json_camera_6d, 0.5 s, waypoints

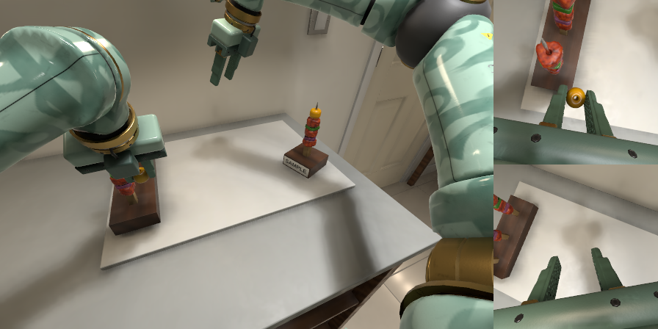R -58 -211 508, -36 56 74, 54 -52 66, 44. L -190 15 376, -15 46 88, 93 -23 28, 25. Base. Head -37 39. Camera 402, 0 -78 -62
{"right": {"position": [-0.058, -0.211, 0.508], "rotation": [-0.757, -0.643, 0.116, 0.544, -0.522, 0.657], "gripper": 0.044}, "left": {"position": [-0.190, 0.015, 0.376], "rotation": [-0.334, -0.859, 0.387, 0.930, -0.233, 0.284], "gripper": 0.025}, "base": [0.000, 0.000, 0.000], "head": [-0.651, 0.673]}

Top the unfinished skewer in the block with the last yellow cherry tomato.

{"right": {"position": [-0.058, -0.211, 0.507], "rotation": [-0.757, -0.643, 0.116, 0.544, -0.522, 0.657], "gripper": 0.044}, "left": {"position": [-0.238, -0.046, 0.333], "rotation": [-0.333, -0.860, 0.387, 0.930, -0.232, 0.286], "gripper": 0.023}, "base": [0.000, 0.000, 0.000], "head": [-0.650, 0.673]}
